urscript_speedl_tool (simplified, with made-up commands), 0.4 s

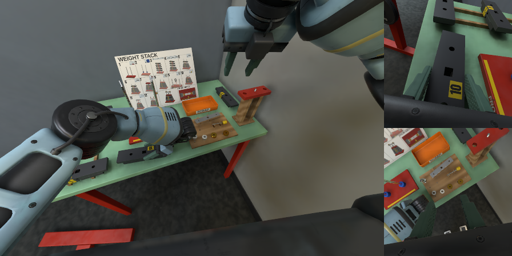R 115 144 320, 1 91 42, 100 0 -2, 43. L -196 489 294, -83 53 -17, -20 0 98, 56. Base. Head -7 49. Camera 518, 0 75 66, 100 0 0

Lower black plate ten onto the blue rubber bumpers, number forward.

right: speedl(in_tool([0.000, 0.000, 0.000, 0.00, 0.00, 0.00]), a=5)
right: rq_move(154)
left: speedl(in_tool([0.054, 0.003, -0.034, -0.12, -0.06, 0.08]), a=5)
left: rq_move(149)
set_base([0.000, 0.000, 0.000])
set_head([0.00, 0.00])
